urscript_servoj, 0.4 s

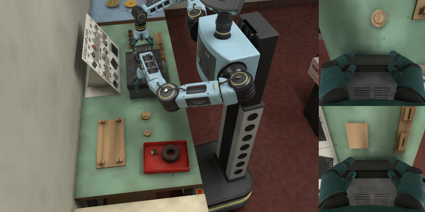R joints 76 111 -90 120 87 -77 -161, 296 -488 930, -1 -1 -100, -99 17 0, 75, tips 18 -46 131, 19 46 131, -19 46 131, -19 -46 131. L joints 72 -16 -85 75 70 -96 -101, 351 -167 928, 0 1 -100, 99 -17 0, 76, tips 19 46 131, 19 -46 131, -19 -46 131, -19 46 131. Torso joints 720. Base. Camera 561 986 2030, -16 -67 -73, -96 27 -4
servoj([1.3292, 1.9420, -1.5735, 2.0958, 1.5215, -1.3352, -2.8105]) # right
rq_move(83) # right
set_thumb([0.018, -0.046, 0.131]) # right
set_index([0.019, 0.046, 0.131]) # right
set_middle([-0.019, 0.046, 0.131]) # right
set_ring([-0.019, -0.046, 0.131]) # right
servoj([1.2598, -0.2725, -1.4780, 1.3053, 1.2291, -1.6696, -1.7606]) # left
rq_move(82) # left
set_thumb([0.019, 0.046, 0.131]) # left
set_index([0.019, -0.046, 0.131]) # left
set_middle([-0.019, -0.046, 0.131]) # left
set_ring([-0.019, 0.046, 0.131]) # left
set_torso([0.720])
set_base([0.000, 0.000, 0.0000])

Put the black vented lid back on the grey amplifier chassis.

servoj([1.3203, 1.9309, -1.5880, 2.1027, 1.5165, -1.3104, -2.8018]) # right
rq_move(82) # right
set_middle([-0.019, 0.049, 0.131]) # right
set_ring([-0.019, -0.047, 0.131]) # right
servoj([1.2428, -0.2791, -1.4925, 1.3014, 1.2172, -1.6466, -1.7509]) # left
rq_move(83) # left
set_thumb([0.019, 0.046, 0.130]) # left
set_middle([-0.019, -0.046, 0.132]) # left
set_ring([-0.019, 0.048, 0.132]) # left
